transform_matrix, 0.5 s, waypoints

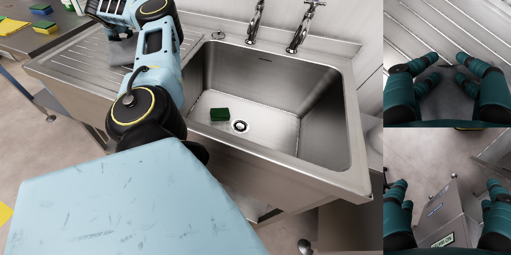R 418 -242 1033, 0 0 -100, 0 100 0, 112, tips 19 -66 131, 19 66 131, -19 66 131, -19 -66 131. L 56 919 935, 20 70 -69, 98 -14 14, 24, tips 19 20 131, 19 -20 131, -19 -20 131, -19 21 131. Camera 77 70 1298, 20 56 -80, 94 -34 0
right matrix: -1.000 0.000 -0.002 0.418 0.000 1.000 -0.001 -0.242 0.002 -0.001 -1.000 1.033; gripper: 0.112; thumb: 0.019 -0.066 0.131; index: 0.019 0.066 0.131; middle: -0.019 0.066 0.131; ring: -0.019 -0.066 0.131
left matrix: 0.001 0.981 0.196 0.056 0.703 -0.140 0.697 0.919 0.711 0.137 -0.689 0.935; gripper: 0.024; thumb: 0.019 0.020 0.131; index: 0.019 -0.020 0.131; middle: -0.019 -0.020 0.131; ring: -0.019 0.021 0.131

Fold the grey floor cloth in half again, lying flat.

right matrix: -1.000 0.000 -0.002 0.418 0.000 1.000 0.000 -0.241 0.002 0.000 -1.000 1.033
left matrix: 0.003 0.981 0.195 0.054 0.708 -0.140 0.693 0.920 0.707 0.136 -0.694 0.936; gripper: 0.012; thumb: 0.019 0.013 0.131; index: 0.019 -0.015 0.131; middle: -0.019 -0.014 0.131; ring: -0.019 0.014 0.132
